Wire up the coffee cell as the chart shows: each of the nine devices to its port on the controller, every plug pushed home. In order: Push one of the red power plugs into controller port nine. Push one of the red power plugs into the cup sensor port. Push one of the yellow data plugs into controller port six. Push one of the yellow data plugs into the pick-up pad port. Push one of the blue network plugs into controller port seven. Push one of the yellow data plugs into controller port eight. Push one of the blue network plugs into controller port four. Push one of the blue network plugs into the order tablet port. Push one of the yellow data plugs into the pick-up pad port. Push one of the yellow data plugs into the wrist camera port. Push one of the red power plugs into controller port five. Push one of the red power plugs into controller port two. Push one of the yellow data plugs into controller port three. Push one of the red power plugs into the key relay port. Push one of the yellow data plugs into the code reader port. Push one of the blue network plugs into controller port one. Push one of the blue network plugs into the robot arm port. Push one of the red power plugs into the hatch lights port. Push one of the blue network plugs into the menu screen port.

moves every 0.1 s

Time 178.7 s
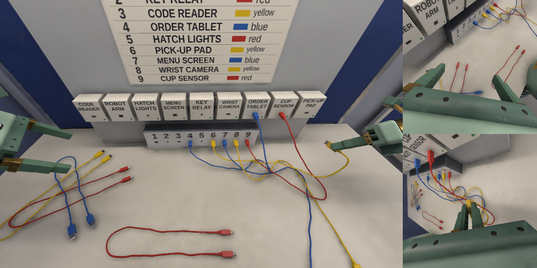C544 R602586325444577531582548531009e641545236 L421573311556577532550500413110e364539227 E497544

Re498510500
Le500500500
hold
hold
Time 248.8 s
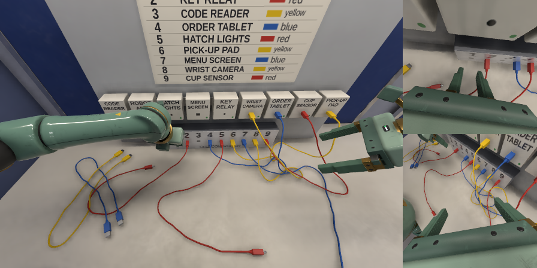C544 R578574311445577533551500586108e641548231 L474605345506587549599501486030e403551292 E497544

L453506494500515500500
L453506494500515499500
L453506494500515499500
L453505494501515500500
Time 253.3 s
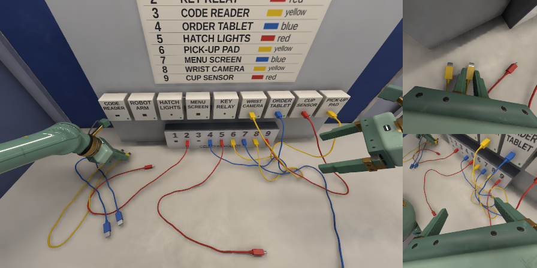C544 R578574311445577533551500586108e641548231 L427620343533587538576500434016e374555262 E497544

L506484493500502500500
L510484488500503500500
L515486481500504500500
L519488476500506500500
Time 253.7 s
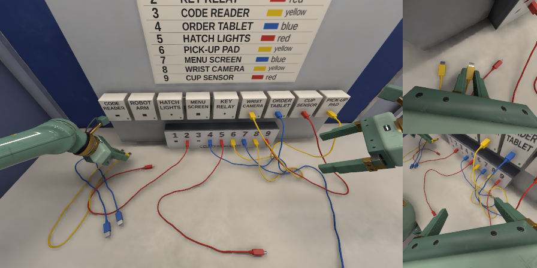C544 R578574311445577533551500586108e641548231 L432614337534587537572501431016e373552259 E497544

L522490473500506500500
L522492474499505500500
L525493474499504500500
L526494474500503500500
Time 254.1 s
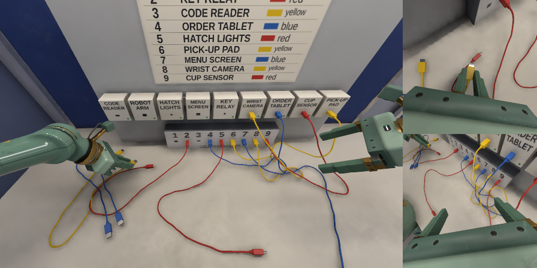C544 R578574311445577533551500586108e641548231 L442611326536587534567501426016e371551257 E497544

L528495475
L529496476
L531497477499499499500
L532498478499497499500
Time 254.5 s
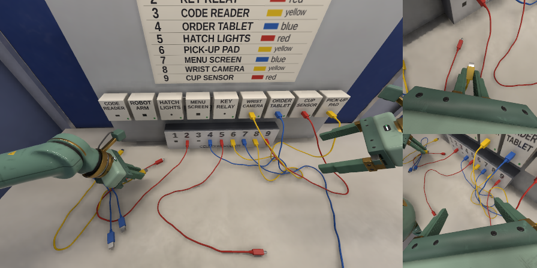C544 R578574311445577533551500586108e641548231 L455609316536587534568500427016e373552259 E497544

L533498482500495500500e513504521
L534497489500493500500
L536498496500490500500
L537500500500488500500
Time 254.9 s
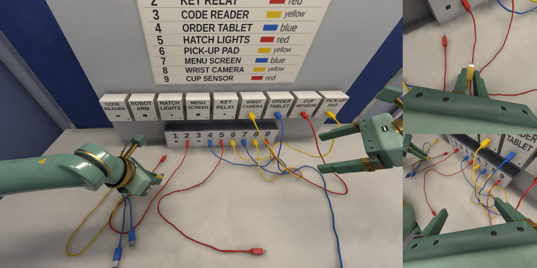C544 R578575311445577533551500586108e641548231 L470609312532587538576501435016e381556271 E497544

L537500503500486500500
L537499504500485500500
L535499508500485500500
L531500513500484499500
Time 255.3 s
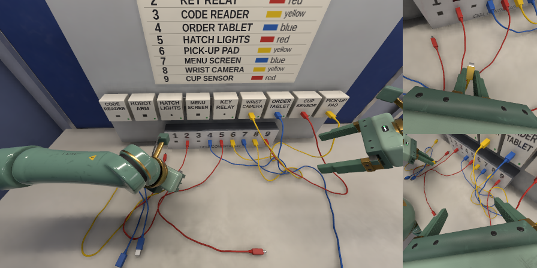C544 R578575311445577533551500586108e641548231 L485609315523587544588501453016e398560287 E497544

L525501519500483499500
L520501524500483500500
L518501528500482500500
L517501530501482500500
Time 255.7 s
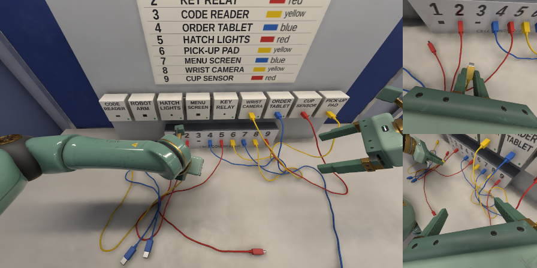C544 R578575311445577533551500586108e641548231 L494610326511587548598500478016e414560296 E497544

L516501530501483500500
L515501529500485500500
L511501527500488499500
L508501526501491499500
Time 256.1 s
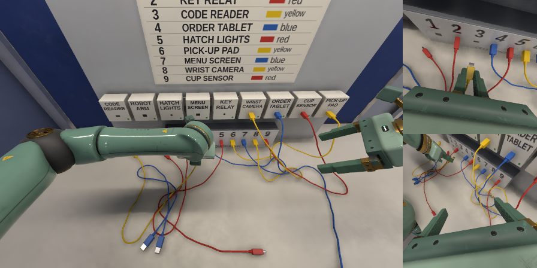C544 R578575311445577533551500586108e641548231 L500611338501587549600500498016e427559300 E497544

L504501523501495499500
L502501521500498500500
L500502518
L500502515
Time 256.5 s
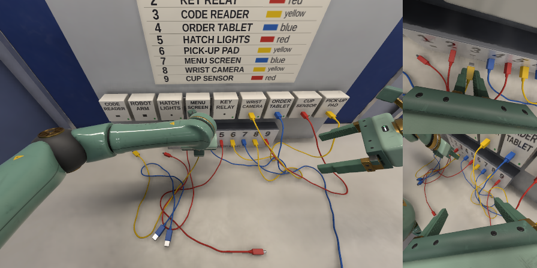C544 R578575311445577533551500586108e641548231 L501612347499587549600501502016e431560301 E497544

L500500510
L500499506
hold
hold
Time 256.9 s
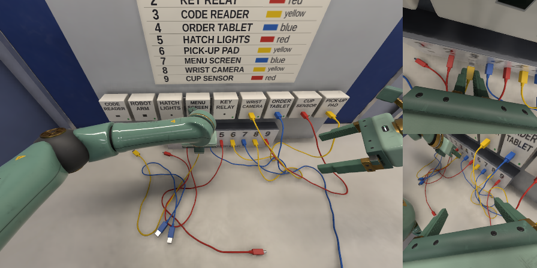C544 R578575311445577533551500586108e641548231 L501612349499587550600500501016e432560301 E497544

hold
L499500500
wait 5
L500500500501499500500
L500501502
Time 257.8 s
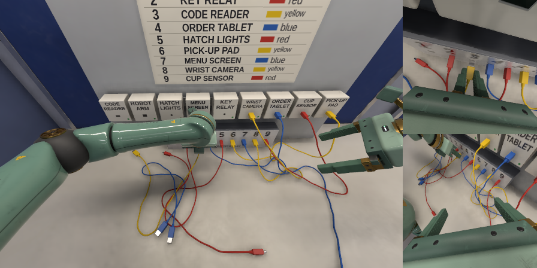C544 R578575311445577533551500586108e641548231 L501612349499586550600500502016e432560301 E497544

L500501503
L500500504
L500499504
L499499503
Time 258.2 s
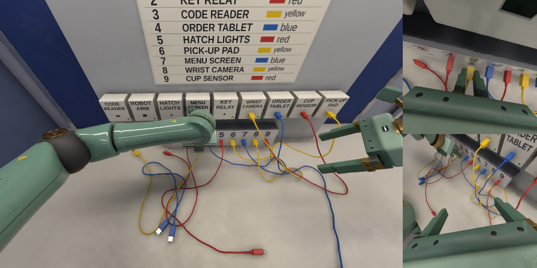C544 R578575311445577533551500586108e641548231 L501613351499587550600500502016e433561301 E497544

L499499502
hold
L500499501
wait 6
L500499502
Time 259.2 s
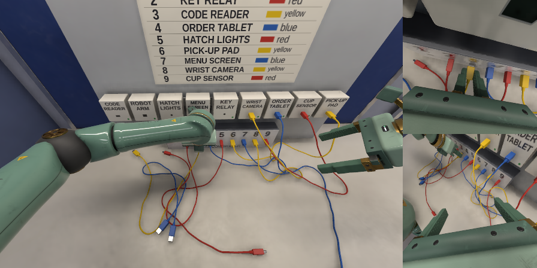C544 R578575311445577533551500586108e641548231 L500613351499587550600500502016e433561301 E497544

L500499504
L500499505
L500499506
L500499506
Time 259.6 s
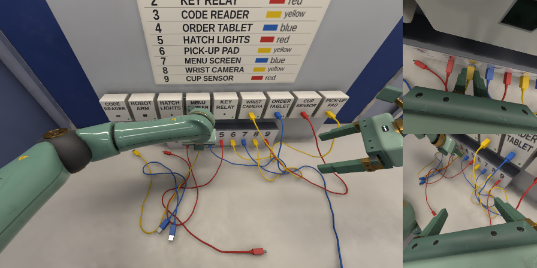C544 R578574311445577533551500586108e641548231 L500613352498587549600500502016e433561301 E497544

L500499507
L500499507
hold
hold
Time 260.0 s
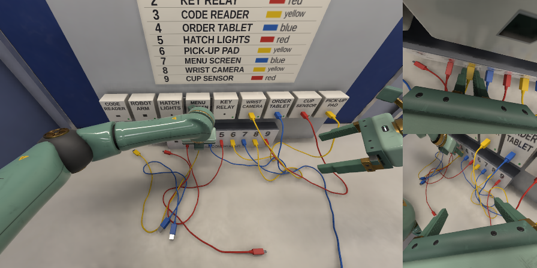C544 R578574311445577533551500586108e641548231 L500613353498587549600500503016e434561301 E497544

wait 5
L501499502
L501499501
L501499499
L501499498
hold
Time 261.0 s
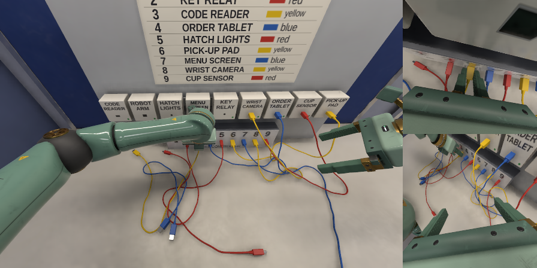C544 R578575311445577533551500586108e641548231 L500613353498586550600500503016e433561301 E497544

hold
L501499498500500500515
hold
hold
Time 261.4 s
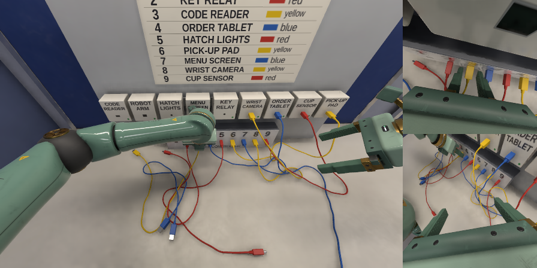C544 R578575311445577533551500586108e641548231 L501613353498586550600501503031e433561301 E497544

hold
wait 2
L500497498
L500494497e498494502
L500490495
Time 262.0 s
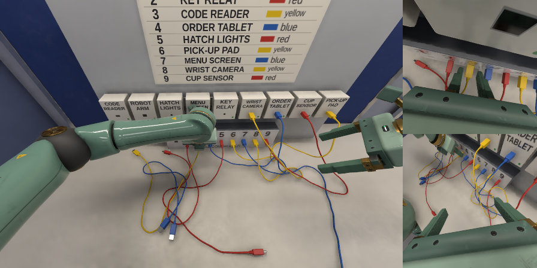C544 R578574311445577533551500586108e641548231 L501611352498586550600500503031e433559301 E497544

L499487493
L497484490500499500500
L494484489500497500500
L487487490500493500500
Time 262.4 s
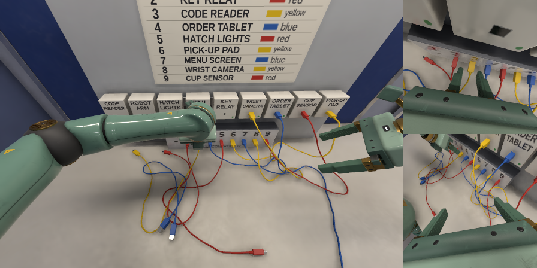C544 R578574311445577533551500586108e641548231 L499604348497586551600500506031e431556302 E497544

L480491491500490500503
L473496492501486500500
L469499493501484500495
L466501493501483501500
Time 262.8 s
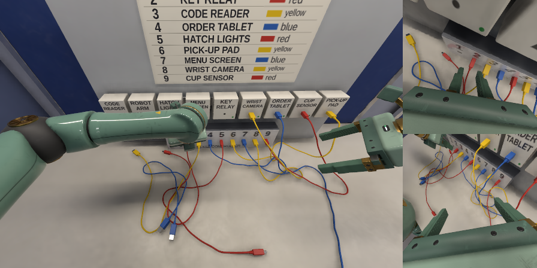C544 R578574311445577533551500586108e641548231 L487603345487586550597500526028e425552301 E497544

L465502493501482501500
L469505495501482501500
L474509497500482501500
L480514501500482501500
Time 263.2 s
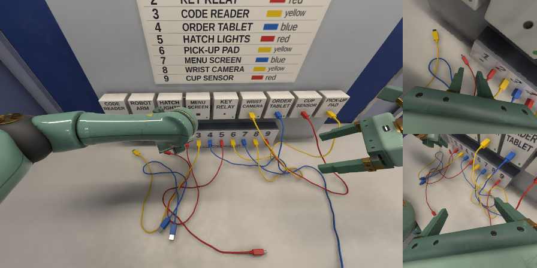C544 R578574311445577533551500586108e641548231 L475606343473585546586500550028e420550300 E497544

L486518505500484500500
L492519506500486500500
L495517506500488500500
L497512504500492500500
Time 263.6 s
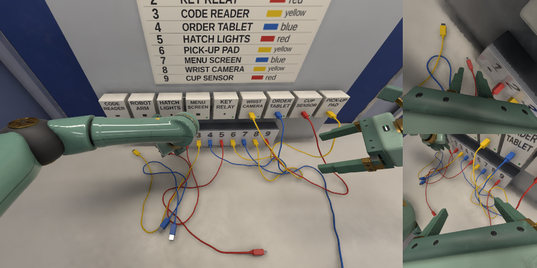C544 R578574311445577533551500586108e641548231 L472614346465585540575500566028e423553300 E497544

L498508502500495500500
hold
L500501500
hold
hold
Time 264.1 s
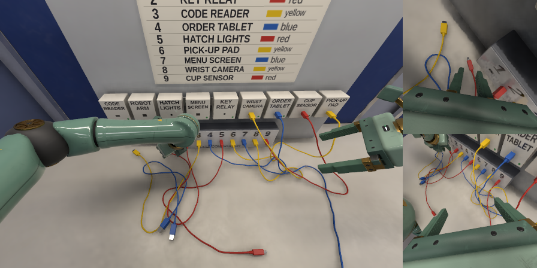C544 R578574311445577533551500586108e641548231 L471615346464585539573500568028e424555300 E497544

L500499500
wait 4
L499501500
L499503501
L497506502
L496508503
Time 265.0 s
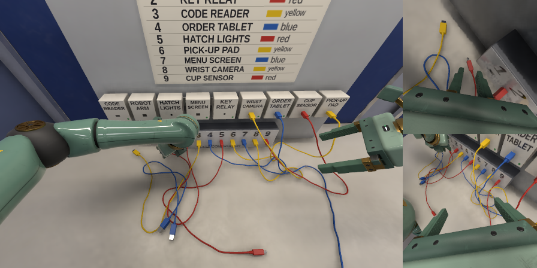C544 R578574311445577533551500586108e641548231 L471617347464585538573500568028e424555300 E497544

L495510504
L495511504500499500500
L496510504
L497508503
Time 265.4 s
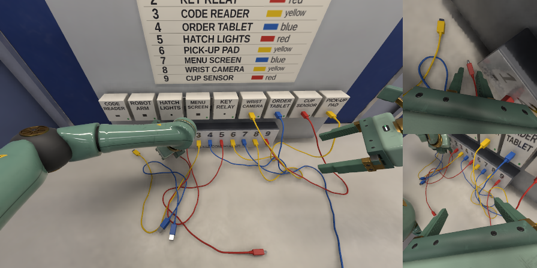C544 R578574311445577533551500586108e641548231 L469621349463585538572500569028e424558300 E497544

L497506503
L497505502
L498503501501500500500
L499501501
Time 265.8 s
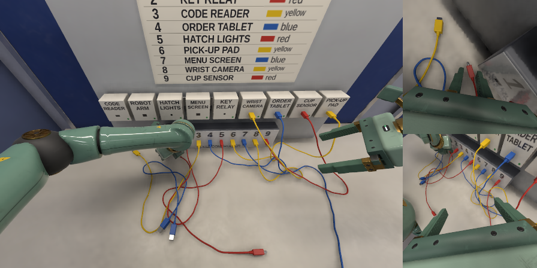C544 R578574311445577533551500586108e641548231 L468624350463585538572500569028e424560299 E497544

L500500500
hold
hold
L500500500500500500471
hold
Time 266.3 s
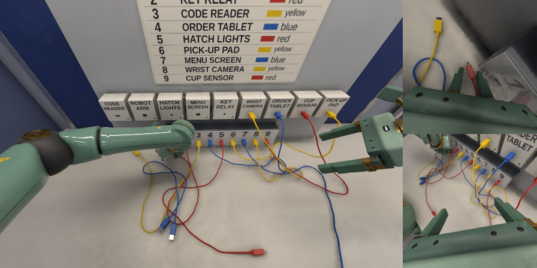C544 R578574311445577533551500586108e641548231 L468624350463585539572500569029e424560299 E497544

hold
hold
hold
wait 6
L501497498
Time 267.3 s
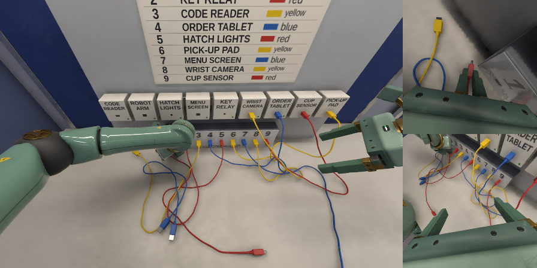C544 R578574311445577533551500586108e641548231 L468624350463585539572500569011e424560299 E497544

L502495497
L503491496
L505488495
L507485493
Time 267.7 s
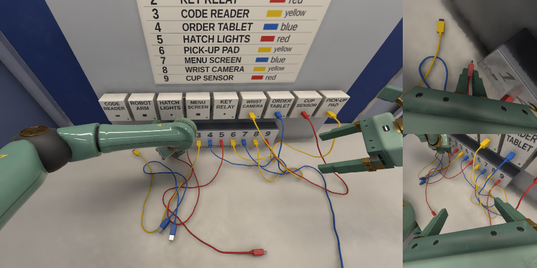C544 R578574311445577533551500586108e641548231 L470620348463585539572500569011e424558300 E497544

L508483490500501500500
L509483487500504500500
L510484484499506500500
L513484480500509500500
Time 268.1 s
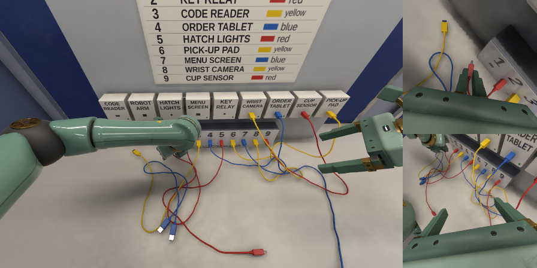C544 R578574311445577533551500586108e641548231 L474613342466585541577500564011e424554300 E497544

L515485475500512500500
L516485473500513500500
L516485473499513501500
L518486476499513501500
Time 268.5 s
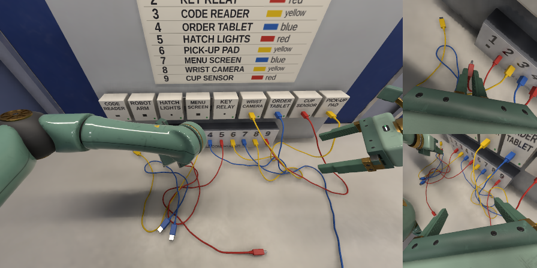C544 R578574311445577533551500586108e641548231 L481606331474584547588500548011e423549301 E497544

L521486479499513500500
L525486484500512500500
L529486488500511500500
L531488491500510500500
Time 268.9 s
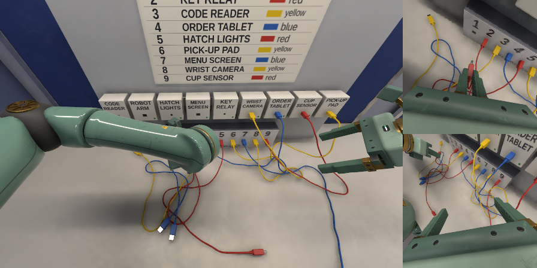C544 R578574311445577533551500586108e641548231 L492601325483584551595500532011e428545302 E497544

L532488493500509500500e522498503
L532488494500509500500
L533487494500510499500
L531486496500509499500
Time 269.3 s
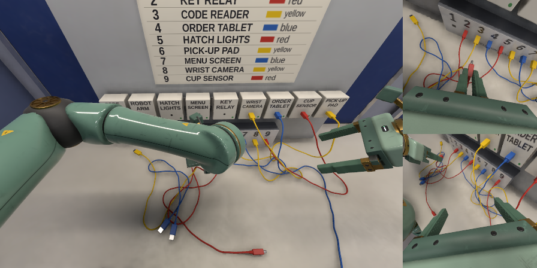C544 R578575311445577533551500586108e641548231 L506596323490585552598500518011e438544304 E497544

L529486499500508499500
L525484504500507500500
L520483511500506500500e513501500
L517482517500505499500
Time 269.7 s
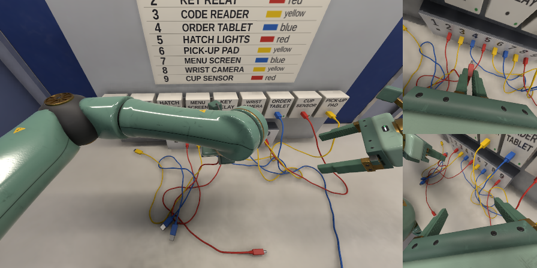C544 R578574311445577533551500586108e641548231 L516589326495585553600500509011e446543304 E497544

L514482521501504499500
L512481522501503500500
L512482522501503500500
L510485522500503500500
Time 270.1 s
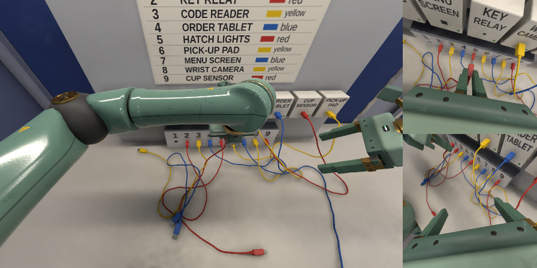C544 R578574311445577533551500586108e641548231 L521582335497585553600500504011e450542304 E497544

L508489522500502499500
L505493521501501499500
L503496520
L501498518
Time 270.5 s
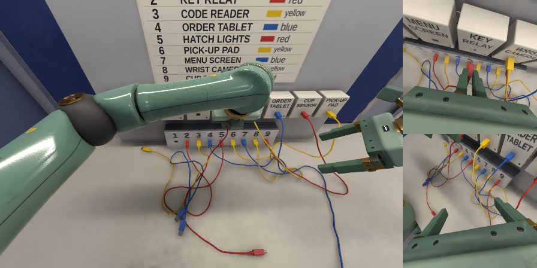C544 R578574311445577533551500586108e641548231 L524579344499585553600500503011e453542303 E497544

L500499515
L500499510
L500499506
hold
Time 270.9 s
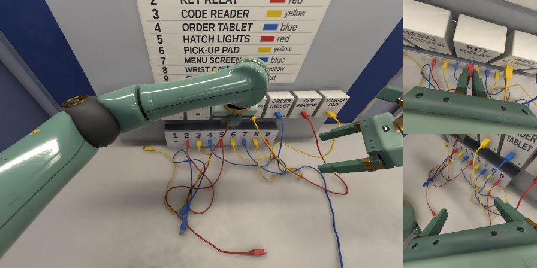C544 R578574311445577533551500586108e641548231 L523579348499585553600500503011e454543303 E497544

hold
hold
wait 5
L500500501499501500500
L500500502
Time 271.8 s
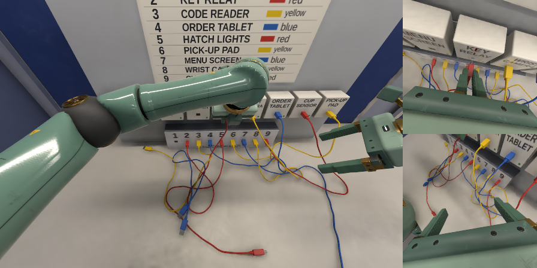C544 R578574311445577533551500586108e641548231 L523579349499585553600500502011e454543303 E497544

L500500502
L500499503
L500499503
L500499503
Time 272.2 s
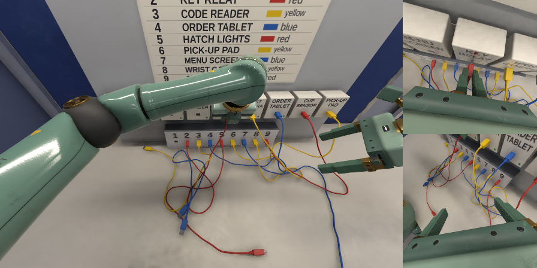C544 R578574311445577533551500586108e641548231 L523579350499585552600500502011e455543303 E497544

hold
hold
hold
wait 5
L500499502
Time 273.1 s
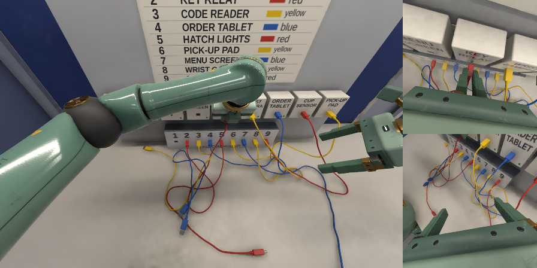C544 R578574311445577533551500586108e641548231 L523579350499585552600500502011e455543303 E497544

L500499504
L500499505
L500499505
L500500506
